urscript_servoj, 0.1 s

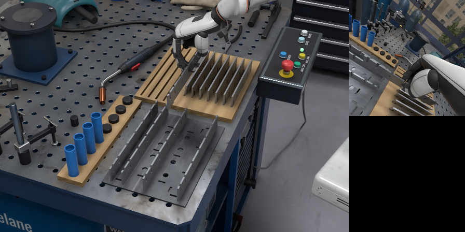R joints -5 11 108 13 27 -35, 678 102 156, 5 1 -100, 95 29 5, 0, tips 22 56 176, 34 76 178, 10 76 178, -14 60 80, -31 59 72. Torso joints 542. Base. Camera -189 1246 1129, 49 -60 -63, -78 -63 0
servoj([-0.0807, 0.1955, 1.8810, 0.2318, 0.4678, -0.6131])
rq_move(255)
set_thumb([0.022, 0.056, 0.176])
set_index([0.034, 0.076, 0.178])
set_middle([0.010, 0.076, 0.178])
set_ring([-0.014, 0.060, 0.080])
set_little([-0.031, 0.059, 0.072])
set_torso([0.542])
set_base([0.000, 0.000, 0.0000])

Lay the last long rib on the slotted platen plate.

servoj([-0.1744, 0.1393, 1.9418, 0.0944, 0.4594, -0.4047])
set_thumb([0.024, 0.083, 0.165])
set_index([0.031, 0.063, 0.172])
set_middle([0.008, 0.062, 0.171])
set_ring([-0.015, 0.061, 0.080])
set_little([-0.030, 0.059, 0.073])
